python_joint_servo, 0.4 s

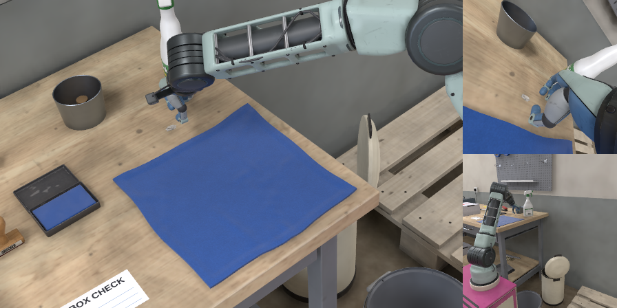R joints -13 30 29 80 -51 56 70, 925 269 939, -1 0 -100, 98 -19 -1, 14, tips 14 21 91, 14 58 91, 5 37 62, -8 34 55, -18 33 50. Camera -64 780 1852, 62 -39 -68, -61 -79 -10
arm.servo_j([-0.220, 0.519, 0.513, 1.404, -0.882, 0.976, 1.219])
arm.gripper.move(0.014)
arm.move_thumb(0.014, 0.021, 0.091)
arm.move_index(0.014, 0.058, 0.091)
arm.move_middle(0.005, 0.037, 0.062)
arm.move_ring(-0.008, 0.034, 0.055)
arm.move_little(-0.018, 0.033, 0.050)

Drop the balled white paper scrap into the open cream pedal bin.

arm.servo_j([-0.235, 0.549, 0.498, 1.399, -0.900, 0.958, 1.240])
arm.move_thumb(0.014, 0.020, 0.091)
arm.move_ring(-0.009, 0.034, 0.055)
arm.move_little(-0.017, 0.033, 0.050)
